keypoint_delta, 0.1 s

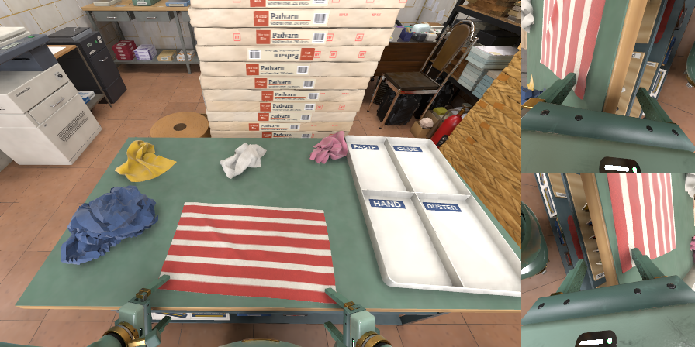R 183 654 109, -34 68 65, 1 -69 73, 81. L -263 667 133, 26 67 70, 0 72 -69, 110. Base. Head 0 48. Camera 1458, 0 74 67, 100 0 0

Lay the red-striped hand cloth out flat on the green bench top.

R499502499502497501501505496 L500501499499500493501514494 B500500500 E500500
